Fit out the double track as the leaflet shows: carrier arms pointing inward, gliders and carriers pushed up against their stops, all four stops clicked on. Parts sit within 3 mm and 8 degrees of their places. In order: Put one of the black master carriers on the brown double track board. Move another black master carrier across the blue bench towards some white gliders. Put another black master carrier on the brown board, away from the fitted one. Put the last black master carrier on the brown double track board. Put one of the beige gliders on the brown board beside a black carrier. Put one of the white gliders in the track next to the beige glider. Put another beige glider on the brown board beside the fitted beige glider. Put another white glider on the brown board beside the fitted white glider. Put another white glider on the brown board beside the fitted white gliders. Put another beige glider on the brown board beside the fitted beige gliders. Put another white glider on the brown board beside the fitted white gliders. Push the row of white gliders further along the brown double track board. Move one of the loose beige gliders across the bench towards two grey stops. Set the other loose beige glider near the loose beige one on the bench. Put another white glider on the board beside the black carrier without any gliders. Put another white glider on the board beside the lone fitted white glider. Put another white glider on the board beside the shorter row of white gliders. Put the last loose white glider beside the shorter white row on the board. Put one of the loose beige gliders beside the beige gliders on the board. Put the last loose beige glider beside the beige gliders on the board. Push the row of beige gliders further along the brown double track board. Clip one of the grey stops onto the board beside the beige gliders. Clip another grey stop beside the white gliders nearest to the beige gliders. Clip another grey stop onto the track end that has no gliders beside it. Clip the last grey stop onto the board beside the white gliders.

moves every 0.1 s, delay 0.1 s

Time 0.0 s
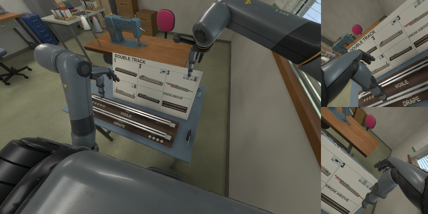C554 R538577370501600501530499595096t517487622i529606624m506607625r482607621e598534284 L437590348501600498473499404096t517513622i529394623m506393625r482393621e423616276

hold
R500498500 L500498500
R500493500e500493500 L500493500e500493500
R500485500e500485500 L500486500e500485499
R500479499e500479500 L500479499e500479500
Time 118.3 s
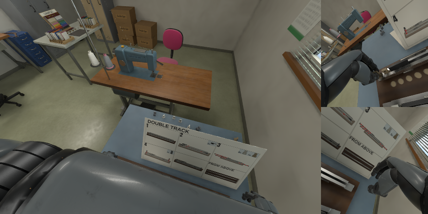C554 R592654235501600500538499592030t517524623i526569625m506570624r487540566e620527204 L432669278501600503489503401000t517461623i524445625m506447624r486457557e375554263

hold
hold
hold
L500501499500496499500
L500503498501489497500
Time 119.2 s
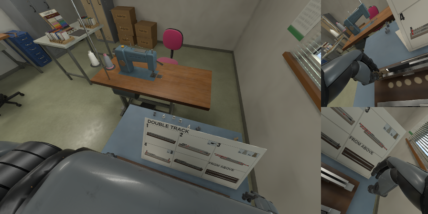C554 R593654236501600500538499592030t517524623i526569625m506570624r487540566e620527204 L433671277505600505503505400000t517461623i524445625m506447624r486457557e375558260

hold
Lt502490497i499507497m500503499
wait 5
L499500500t501495499i500503499m500501500
Lt501500500i500501500m500501500
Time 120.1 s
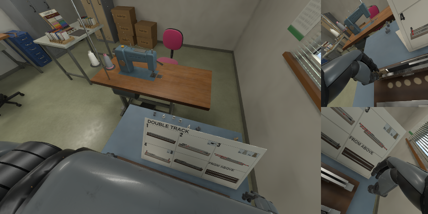C554 R592654236501600500538499592030t517524623i526569625m506570624r487540566e620527204 L433671277505600505503505400000t517461623i524445624m506448624r486457557e375558260

Lt500501500i500499500m500499500
Lt500502500i500499500m500498500
Lt500502500i500498500m500497500
Lt500503500i500497500m500497500
Lt500508500i501491500m500490500r500501504
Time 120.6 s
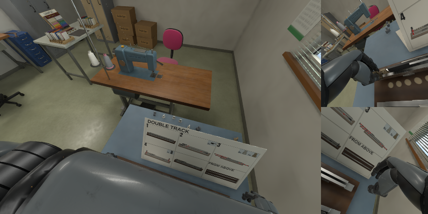C554 R593654235501600500538499592030t517524623i526569625m506570624r487540566e620527204 L433671277505600505503505400003t517464624i524443625m506445624r486457557e375558260

Lt500512500i501488500m500486500r500501505
Lr500501505
Lr500501505
Lt500502500r500501505
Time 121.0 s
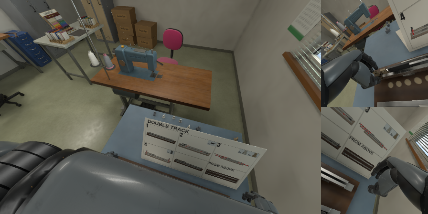C554 R593654235501600500538499592030t517524623i526569625m506570624r487540566e620527204 L433671277505600505503505400025t517474624i525432625m506433624r487458561e375558260

Lr500501504
L498500501500503501500
L495500502498509501500
L491500504497515502500
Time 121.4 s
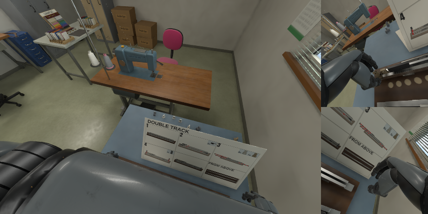C554 R593654236501600500538499592030t517524623i526569625m506570624r487540566e620527204 L432671277504600505502505400029t516476624i526431625m506431624r487460566e375557260

L488500507496520503500
L490502511497519503500
L496505515498512501500
L501506515499505500500
